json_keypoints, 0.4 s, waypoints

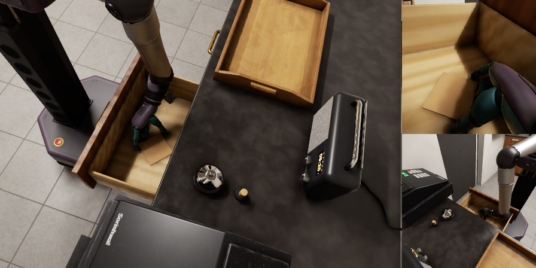R 443 -180 696, 40 -33 -85, -63 -77 0, 72, tips 16 -12 123, 16 106 123, 7 44 73, -10 41 64, -22 40 57. Camera 644 -520 1604, -4 42 -91, 95 31 10
{"arm": {"points": [394.4, -140.5, 798.4, 472.1, -144.8, 696.1, 413.7, -215.9, 696.1], "thumb": [15.6, -12.4, 123.0], "index": [15.6, 105.5, 123.5], "middle": [6.7, 43.7, 73.2], "ring": [-9.9, 41.3, 63.8], "little": [-21.9, 40.1, 57.4]}}

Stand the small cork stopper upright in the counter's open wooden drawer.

{"arm": {"points": [396.1, -140.4, 806.6, 474.5, -144.2, 704.5, 415.8, -216.8, 704.8], "thumb": [15.6, -13.0, 122.5], "index": [15.6, 105.6, 123.5], "middle": [6.6, 43.7, 74.6], "ring": [-9.9, 39.9, 65.8], "little": [-21.0, 39.0, 59.6]}}
